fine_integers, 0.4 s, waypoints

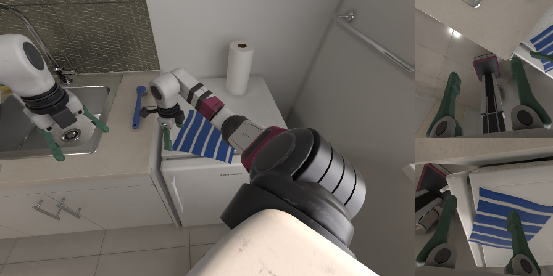R 477 -318 930, 0 0 -100, 42 -91 0, 100. L 522 -78 1095, 0 0 -100, 0 -100 0, 100. Camera 99 -59 1454, 41 -49 -77, -77 -64 0
47689,-31783,92973,-30694,-6684,42,10000,52197,-7832,109493,31401,17,-39,10000

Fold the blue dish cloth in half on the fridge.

45553,-32521,90019,-30677,-6761,79,6000,52201,-7813,109493,31398,26,-33,10000
